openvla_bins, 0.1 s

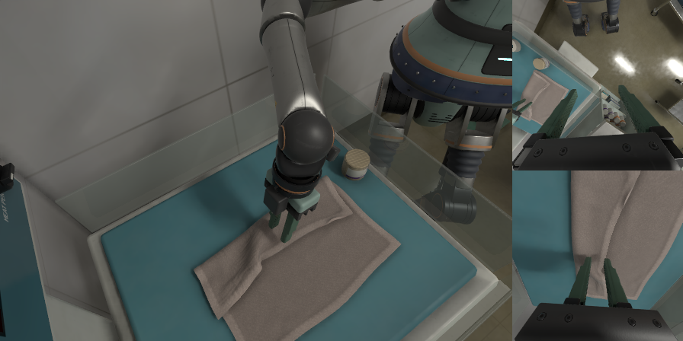R 44 106 560, -8 65 76, 60 64 -48, 24. L 443 -103 366, 7 58 81, 97 14 -18, 80. Camera 573, -7 -58 -81

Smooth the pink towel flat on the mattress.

129 133 135 128 128 128 75 128 128 128 128 128 128 255
